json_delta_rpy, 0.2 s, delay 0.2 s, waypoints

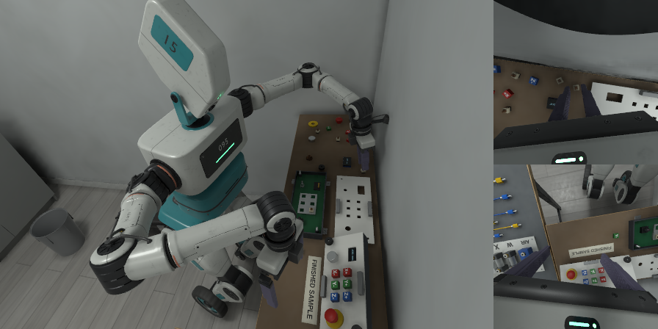R 466 -230 170, 0 0 -100, 0 100 0, 128. L 492 366 44, 12 8 -99, 57 -82 0, 28. Base. Camera 664 -516 868, -48 57 -67, 84 53 -16

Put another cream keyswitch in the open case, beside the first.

{"left": {"position": {"x": 1.3, "y": -1.2, "z": -17.2}}}
